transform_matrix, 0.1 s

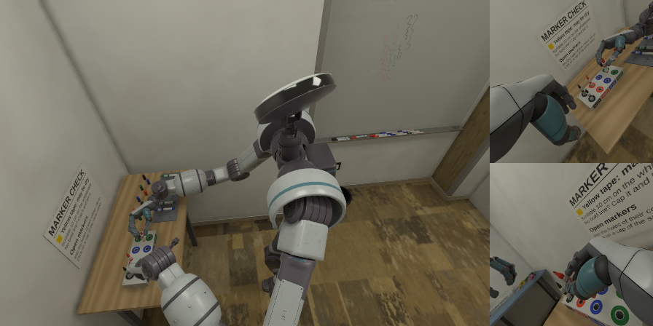R 700 -27 960, -25 93 -27, 94 30 16, 10, tips 21 46 153, 33 76 155, 9 76 155. L 581 227 1045, 0 0 -100, -94 34 0, 40, tips 21 -28 153, 34 -88 154, 9 -88 154. Base. Camera 189 689 2056, -1 -72 -69, -100 6 -5
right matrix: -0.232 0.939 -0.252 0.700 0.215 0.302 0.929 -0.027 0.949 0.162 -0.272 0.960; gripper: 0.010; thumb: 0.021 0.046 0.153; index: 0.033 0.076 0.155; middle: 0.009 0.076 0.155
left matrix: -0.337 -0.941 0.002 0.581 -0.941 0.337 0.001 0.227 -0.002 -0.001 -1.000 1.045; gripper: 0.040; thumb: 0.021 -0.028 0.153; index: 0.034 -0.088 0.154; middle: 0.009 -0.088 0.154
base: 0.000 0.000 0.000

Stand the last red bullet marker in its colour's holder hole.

right matrix: -0.141 0.980 -0.142 0.702 0.144 0.162 0.976 0.008 0.980 0.117 -0.164 0.957; gripper: 0.001; thumb: 0.022 0.054 0.151; index: 0.033 0.071 0.153; middle: 0.009 0.072 0.154
left matrix: -0.337 -0.941 0.002 0.581 -0.941 0.337 0.002 0.227 -0.002 -0.001 -1.000 1.045; index: 0.034 -0.088 0.155; middle: 0.009 -0.087 0.154
